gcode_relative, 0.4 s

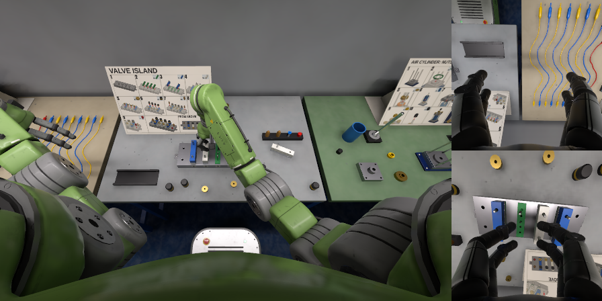R 464 53 122, 0 0 -100, -12 99 0, 34, tips 18 -25 147, 18 25 147, -18 25 147, -18 -25 146. L 402 576 252, 0 0 -100, 0 100 0, 126, tips 18 74 147, 18 -74 147, -18 -74 147, -18 74 147. Base. Head 0 62. Camera 98 4 764, 47 0 -88, 0 -100 0

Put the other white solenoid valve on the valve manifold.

T1 G91 G1 X7.7 Y-101.0 Z-0.6 A0.1 B-0.2 C18.9 S34.0
T2 G91 G1 X0.0 Y-0.4 Z0.2
